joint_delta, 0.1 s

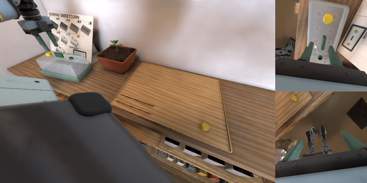R joints 138 32 -58 120 -56 115 -81, 339 -137 271, 0 0 -100, 0 -100 0, 110. L joints 81 114 -46 73 -77 99 -98, 238 759 178, 0 1 -100, 90 44 0, 44. Torso joints 327. Base. Head 46 48. Camera 194 56 406, 47 48 -74, 72 -70 0

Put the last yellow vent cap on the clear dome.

R501500501499501501500500 L518519496615525492568500
